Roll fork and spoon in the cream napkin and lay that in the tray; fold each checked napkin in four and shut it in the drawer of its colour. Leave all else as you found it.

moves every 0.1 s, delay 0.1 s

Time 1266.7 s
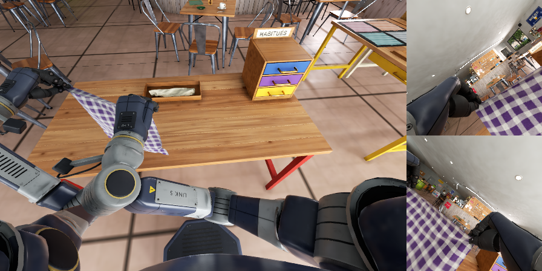C555 R454572323496567574496426567000t514546625i523552626m502549626r488545620l473549609e510615272 L387572348516567573485575435000t513454624i523449626m503449626r489456620l472451609e412615268 E494554

hold
R503499499 L502498499
hold
hold
hold
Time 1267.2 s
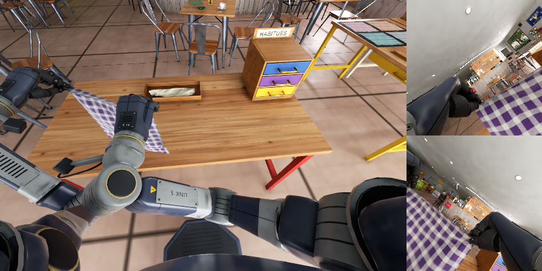C555 R454572323496567574496426567000t514546625i523552626m502549626r488545620l473549609e510615272 L387571348516567573485574435000t513454624i523449626m503449626r489456620l472451609e412615268 E494554

hold
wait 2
B500501498
B500504492
B499508483
B498512474
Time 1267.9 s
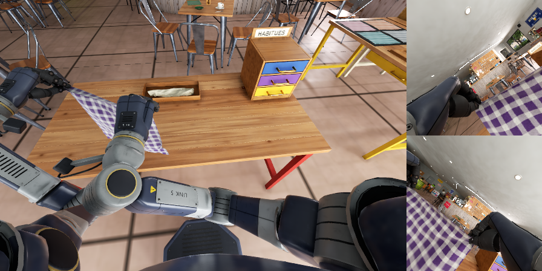C555 R454572323496567574496426567000t514546625i523552626m502549626r488545620l473549609e510615271 L387571348516567573485574435000t513455624i523449626m503449626r489456620l472451609e412615268 E494554

B498516465
B498519457
B497523449
B497526443
B497529437
